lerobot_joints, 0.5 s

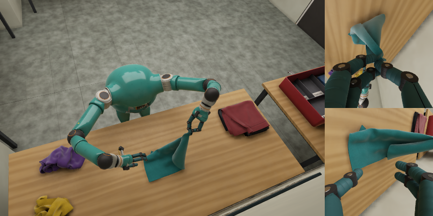R joints 118 70 -50 76 127 -86 -48, 598 -138 1002, 2 72 -69, 0 69 72, 60, tips 0 -39 145, 12 38 147, -12 38 147. L joints 147 73 -64 78 116 -94 -121, 573 163 1132, 31 -47 -83, 95 23 22, 0, tips 0 0 143, 12 -11 145, -12 5 143. Torso joints 278. Base. Camera 965 -250 2130, -49 27 -83, 37 93 8
{"right_j1.pos": 117.9, "right_j2.pos": 70.3, "right_j3.pos": -50.0, "right_j4.pos": 75.9, "right_j5.pos": 127.0, "right_j6.pos": -85.9, "right_j7.pos": -47.6, "right_grip.pos": 47, "right_thumb_x.pos": 0.0, "right_thumb_y.pos": -38.8, "right_thumb_z.pos": 145.3, "right_index_x.pos": 11.5, "right_index_y.pos": 38.3, "right_index_z.pos": 146.7, "right_middle_x.pos": -11.5, "right_middle_y.pos": 37.6, "right_middle_z.pos": 146.7, "left_j1.pos": 147.0, "left_j2.pos": 73.2, "left_j3.pos": -64.0, "left_j4.pos": 77.8, "left_j5.pos": 115.9, "left_j6.pos": -93.8, "left_j7.pos": -120.7, "left_grip.pos": 0, "left_thumb_x.pos": 0.0, "left_thumb_y.pos": -0.1, "left_thumb_z.pos": 142.6, "left_index_x.pos": 11.5, "left_index_y.pos": -11.5, "left_index_z.pos": 145.5, "left_middle_x.pos": -11.5, "left_middle_y.pos": 5.2, "left_middle_z.pos": 143.1, "t1.pos": 278.0, "forward.pos": 0.0, "left.pos": 0.0, "turn_left.pos": 0.0}

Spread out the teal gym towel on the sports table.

{"right_j1.pos": 121.8, "right_j2.pos": 68.9, "right_j3.pos": -52.5, "right_j4.pos": 74.4, "right_j5.pos": 121.4, "right_j6.pos": -89.2, "right_j7.pos": -46.5, "right_grip.pos": 47, "right_thumb_x.pos": 0.0, "right_thumb_y.pos": -38.9, "right_thumb_z.pos": 145.3, "right_index_x.pos": 11.5, "right_index_y.pos": 38.4, "right_index_z.pos": 146.6, "right_middle_x.pos": -11.5, "right_middle_y.pos": 37.7, "right_middle_z.pos": 146.6, "left_j1.pos": 142.4, "left_j2.pos": 81.8, "left_j3.pos": -65.3, "left_j4.pos": 84.0, "left_j5.pos": 120.5, "left_j6.pos": -96.8, "left_j7.pos": -124.6, "left_grip.pos": 0, "left_thumb_x.pos": 0.0, "left_thumb_y.pos": -21.6, "left_thumb_z.pos": 127.6, "left_index_x.pos": 11.5, "left_index_y.pos": 8.0, "left_index_z.pos": 136.4, "left_middle_x.pos": -11.5, "left_middle_y.pos": 18.9, "left_middle_z.pos": 134.3, "t1.pos": 278.4, "forward.pos": 0.0, "left.pos": -0.1, "turn_left.pos": 0.0}
